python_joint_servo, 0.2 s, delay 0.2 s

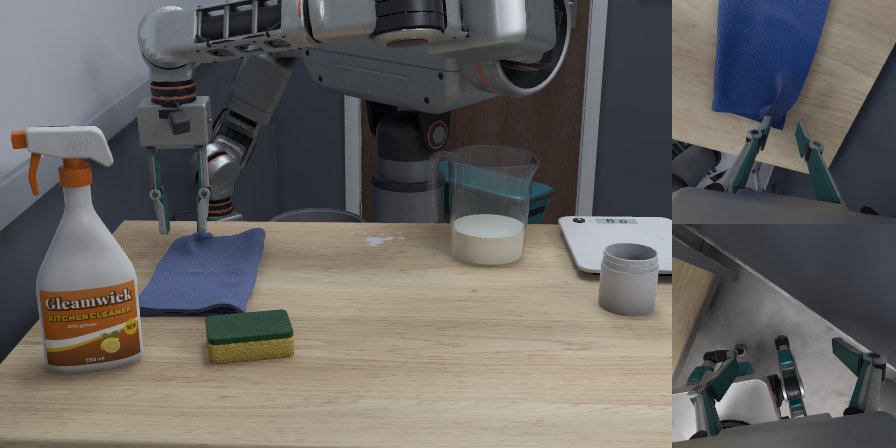R joints 8 34 -42 123 164 126 -172, 330 -218 636, 0 0 -100, 0 -100 0, 144. L joints 107 17 -107 83 -104 95 -96, 590 90 936, 0 0 -100, 77 -64 0, 42. Torso joints 260. Camera 1301 1269 1394, -61 -72 -33, -76 65 -1
right.servo_j([0.140, 0.586, -0.741, 2.143, 2.858, 2.194, -3.010])
right.gripper.move(0.144)
left.servo_j([1.875, 0.304, -1.869, 1.452, -1.807, 1.662, -1.675])
left.gripper.move(0.042)
torso.move(0.260)

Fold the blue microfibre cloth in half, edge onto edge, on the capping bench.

left.servo_j([1.993, 0.326, -1.842, 1.482, -1.757, 1.764, -1.713])
left.gripper.move(0.045)
